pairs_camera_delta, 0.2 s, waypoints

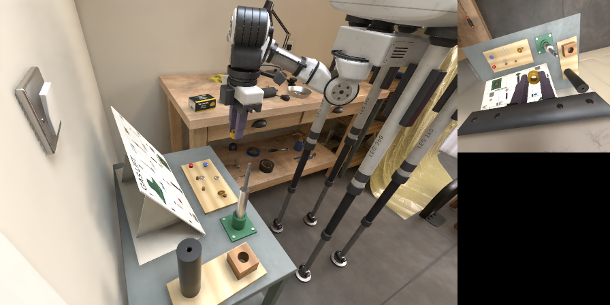R 18 -55 536, -9 80 59, 43 57 -70, 23. Camera 593, 9 -80 -59

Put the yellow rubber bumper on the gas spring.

position x=+25 y=+22 z=-26 rotation rx=-0.3 ry=-0.3 rz=-0.7 grip=-23
